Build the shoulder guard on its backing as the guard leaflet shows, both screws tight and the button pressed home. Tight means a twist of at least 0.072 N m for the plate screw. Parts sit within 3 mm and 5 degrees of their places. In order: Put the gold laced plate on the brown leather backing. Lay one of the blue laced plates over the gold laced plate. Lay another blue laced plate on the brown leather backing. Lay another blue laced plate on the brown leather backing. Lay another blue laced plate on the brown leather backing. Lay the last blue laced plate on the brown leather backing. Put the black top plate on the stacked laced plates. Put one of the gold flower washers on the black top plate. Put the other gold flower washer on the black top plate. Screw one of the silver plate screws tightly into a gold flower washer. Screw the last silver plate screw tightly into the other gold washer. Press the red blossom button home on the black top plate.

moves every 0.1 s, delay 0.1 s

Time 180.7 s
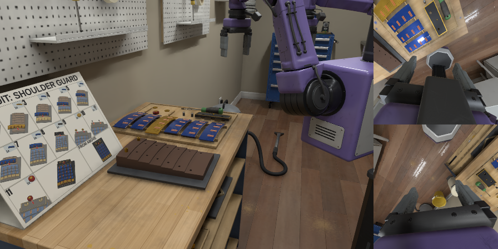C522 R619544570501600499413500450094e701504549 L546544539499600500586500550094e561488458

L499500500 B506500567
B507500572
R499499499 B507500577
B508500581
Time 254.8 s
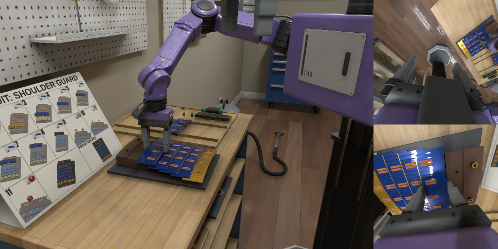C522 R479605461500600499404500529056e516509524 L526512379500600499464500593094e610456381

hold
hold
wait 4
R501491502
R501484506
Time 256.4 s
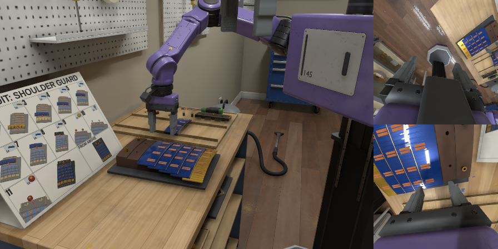C522 R483598481499600498405500532062e524504543 L526512380500600499464500593094e610456381

R511501546
R510503545501501500500
R511504545
R511505545501502499500
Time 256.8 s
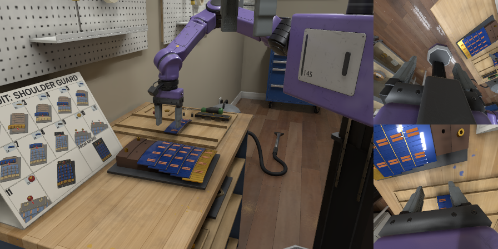C522 R487598497499600498406500533062e533507558 L526512379500600499464500593094e610456381

R511505545
R510505545
R510506543501501500500
R509508540e541560526
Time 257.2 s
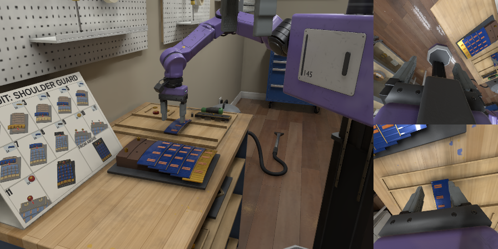C522 R491600513500600498406500535062e545514570 L526512379500600499464500593094e610456381

R508512536
R507514532
R506514526
R504512519
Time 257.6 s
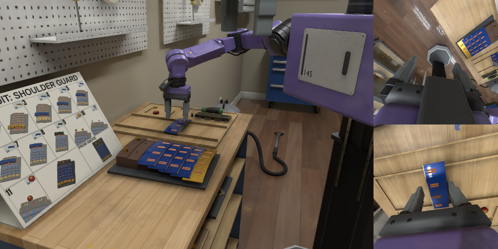C522 R493604526499600498406500535062e559535578 L526512380500600499464500593094e610456381

R503507512
hold
hold
hold
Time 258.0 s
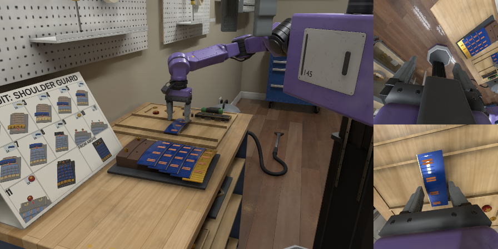C522 R495607531499600499406500535062e563540578 L526512379500600499464500593094e610456381

R500500500
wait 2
R500501500
R500504500
R499506500500501499500
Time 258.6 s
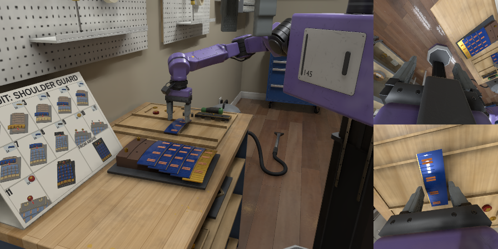C522 R495607531499600499406500535062e563540578 L526512380500600499464500593094e610456381

R499507499
R499506499
R500506498
R500506499
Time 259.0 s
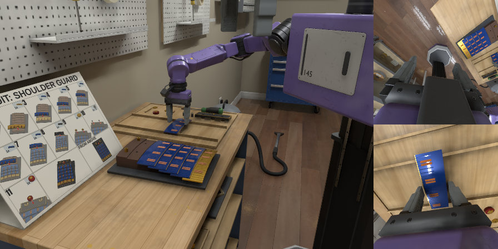C522 R494609531500600499407501536062e562539578 L526512380500600499464500593094e610456381

R500506500
R500504500
hold
hold
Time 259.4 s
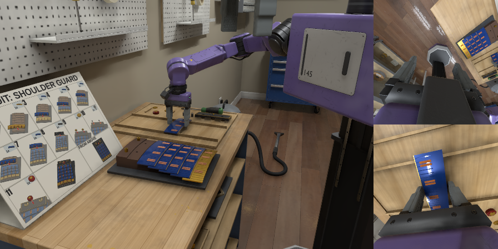C522 R494611531500600499407501536062e561538578 L526512380500600499464500593094e610456381

hold
R500500500500500500482
hold
hold
hold
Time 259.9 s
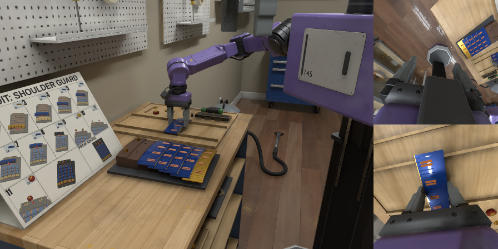C522 R494611531500600499407501536056e561538578 L526512379500600499464500593094e610456381

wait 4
R500491499
R500481498
R498473494
R496471489500499500500
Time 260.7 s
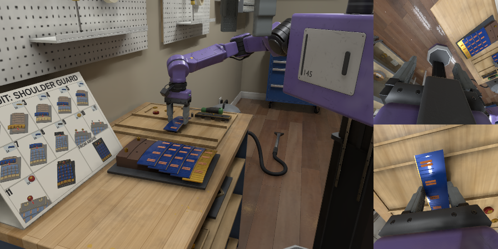C522 R494607531500600499407501536056e562538578 L526512380500600499464500593094e610456381

R491473477
R487477467500498500500
R484481459e453424476
R482484453
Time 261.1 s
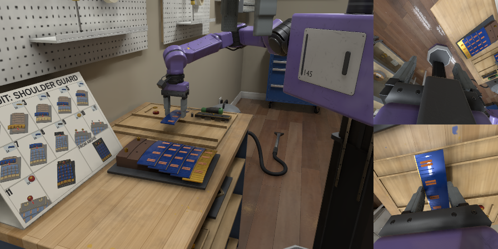C522 R491598522500600500406500534056e554528576 L526512380500600499464501593094e610456381

R481490448499499500500
R480494447
R481498448
R483500450498499501500
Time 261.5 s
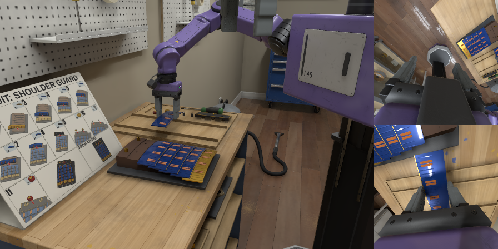C522 R485595507500600500406500534056e538507562 L526512379500600499464500593094e610457381

R484501450
R484501451499498501500
R483502451
R483503451
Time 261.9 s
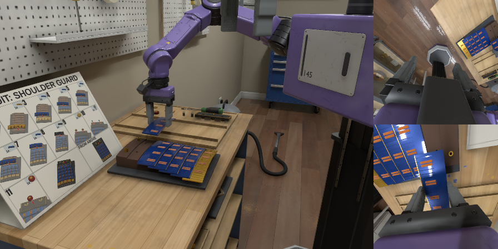C522 R479595487500600499405500532056e527503548 L526512380500600499464501593094e610457381

R484504453499499500500
R485504457
R487508464
R489511471
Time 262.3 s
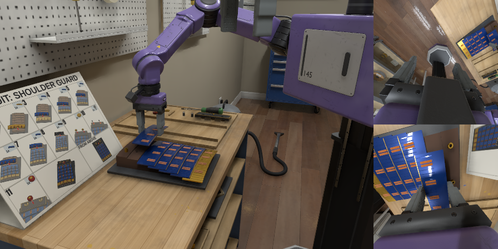C522 R473596471501600499405501531056e520504532 L526512379500600499464500593094e610457381

R492514479
R494514486
R497510492
hold
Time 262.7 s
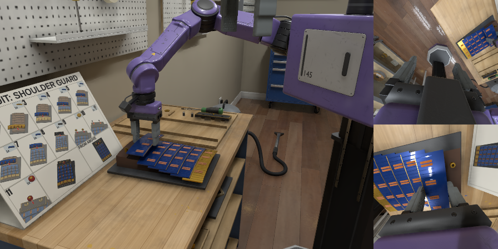C522 R471601464500600499405501531056e517508523 L526512379500600499464500593094e610457381

hold
hold
hold
R500501500500499500500
R500502499
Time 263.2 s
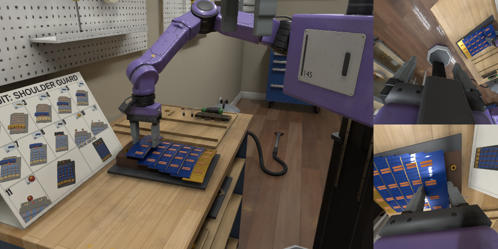C522 R471602463500600499405501531056e516509523 L526512379500600499464500593094e610457381

R500503498501499501500
R500502498501499501500
R501502499
hold
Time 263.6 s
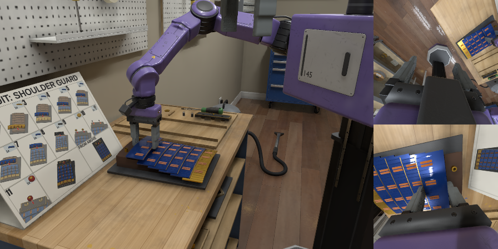C522 R471603463499600499404500530056e516509522 L526512379500600499464500593094e610457381

hold
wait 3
R500500501
R500501502499500499500
R501502502
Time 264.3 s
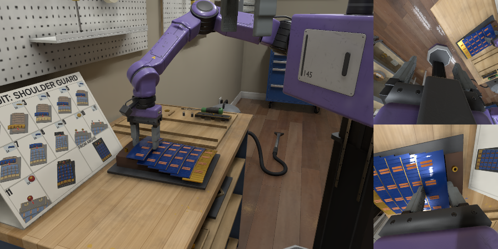C522 R471603463499600499404500529056e516509522 L526512379500600499464500593094e610457381

R501503501
R501503500
R501503499
R501503499
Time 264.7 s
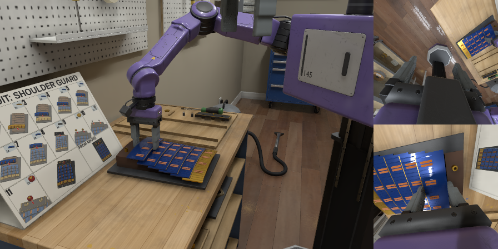C522 R471604463500600498404500529056e516510522 L526512380500600499464500593094e610457381

R501504499
R500500500500500500500
hold
hold
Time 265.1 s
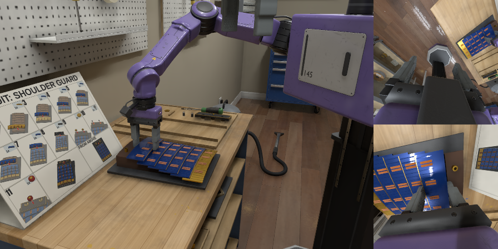C522 R471604463499600499404499530056e516510522 L527512380500600499464500593094e610457381

hold
hold
hold
R500500499500500500514
R500500499500500500506
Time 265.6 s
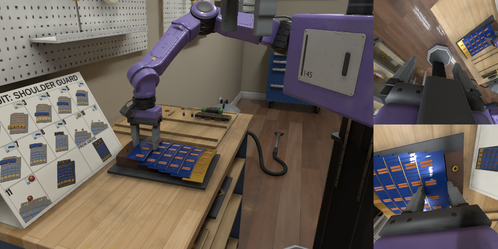C522 R471604463500600499404500530056e516510522 L526512379500600499464500593094e610457381

hold
hold
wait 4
R502491502500500500503 Le500494499
R504483505
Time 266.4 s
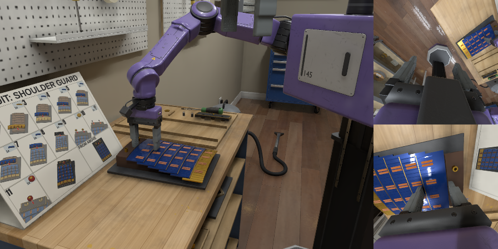C522 R471604463500600499404500530062e516510522 L526512379500600499464500593094e610457381

R508478512500495500495
R512481519500490499500
R517484527500485499500
R520487533500484499500
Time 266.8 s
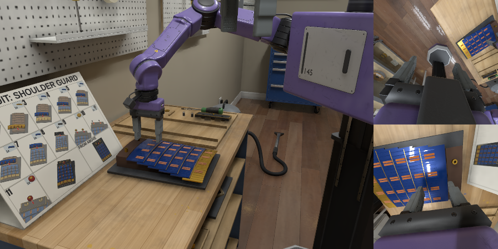C522 R473598467500600499403500525060e518505527 L526512379500600500464500593094e610455381

R524490539500483500500
R527491543500483500500
R529492545500483499500
R529493545501483499500
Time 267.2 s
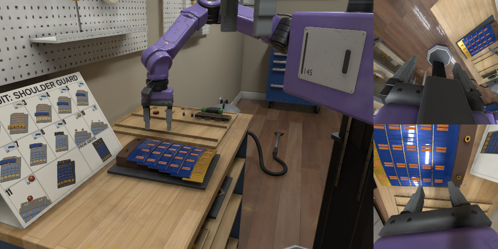C522 R481594479500600498400500505060e524501541 L526512379500600500464500593094e610455381

R528496544501482499500
R527499542501482499500
R527501541501482499500
R526501540501482499500
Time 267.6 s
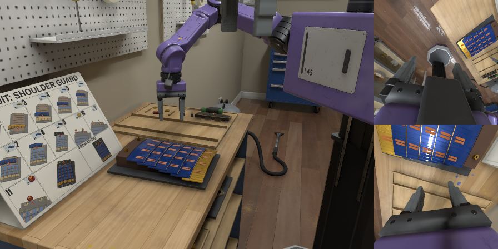C522 R490592495500600498401500483060e535503558 L526512379500600500464500593094e610455381

R523501535501484500500
R520502530501487500500e534538531
R517503527501488500500
R519503526501487499500e544593522
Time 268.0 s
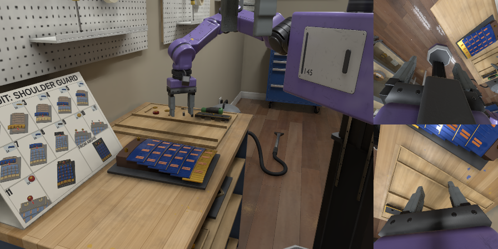C522 R498592508500600498407500464060e548512572 L526512380500600499464500593094e610455381

R522503529500485499500
R526503540502484499500
R527502544502483500500
R528502544502482500500
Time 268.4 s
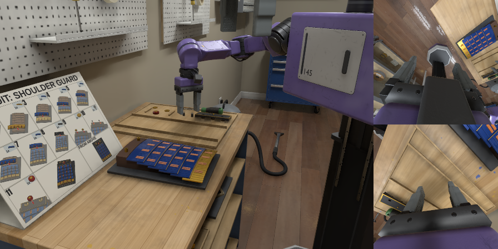C522 R505593518501600497415499448060e565542578 L526512380500600499464500593094e610455381

R529503542502482499500
R529504542502482499500
R528505540502482499500
R528505540502482499500
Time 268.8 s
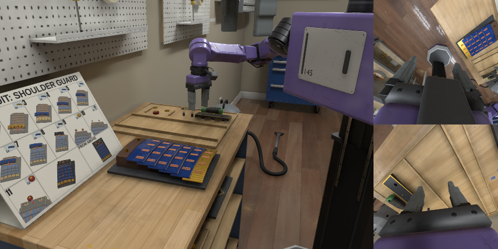C522 R515594533500600498428499430060e585547580 L526512380500600499464500593094e610455381

R527505539501482499500e546487497
R526505538501482499500e543479498
R524505537501483500500e539471498
R521508534501485500500e532469498
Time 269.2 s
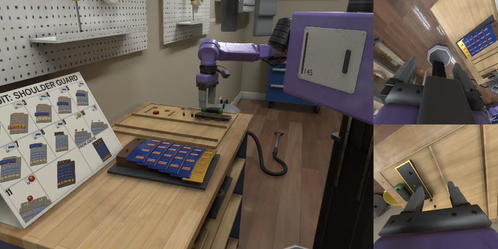C522 R524595546501600499446500416060e602544579 L526512380500600499464500593094e610455381

R518512530501487500500e524469498
R514515524501490499500e516474499
R510514518501493500500e510481499
R506509512500496500500
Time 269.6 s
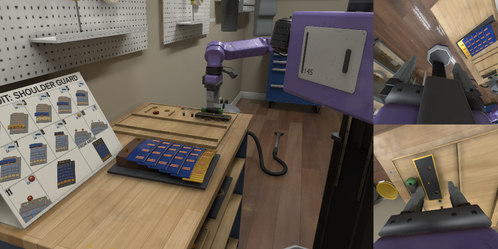C522 R531599557501600500461501408060e612534579 L526512380500600499464500593094e610455381

hold
hold
hold
hold
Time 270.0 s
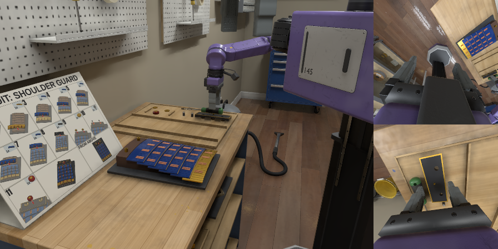C522 R532602560501600500464500407060e613531578 L526512379500600499464500593094e610455381

R505500499499500500506e505496499
R510501499497500501500e511493496
R516503498495499502500e519486493
R519505497493499503500e521480491
R520507496492499503500e517471492 Le500497500
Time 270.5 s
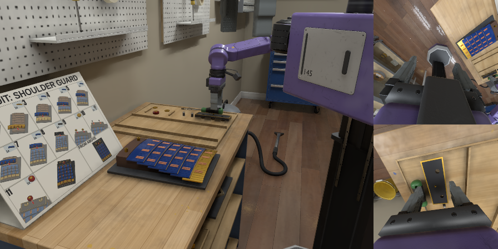C522 R535602560500600497464497407066e617529577 L526512380500600499464500593094e610456381

R518509495492499503500e510466494
R514512495494499502500e503470497
R511514495e498477500
R507513496498500500500e495486502
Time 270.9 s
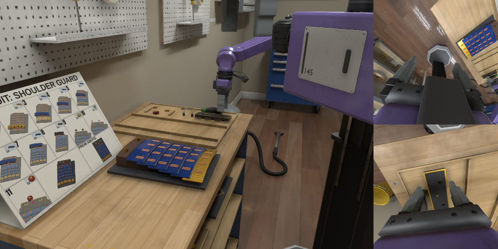C522 R541605559497599488466488407066e621518575 L526512379500600499464500593094e610455381

R505509497
R503506498
R501502499e498497500
hold
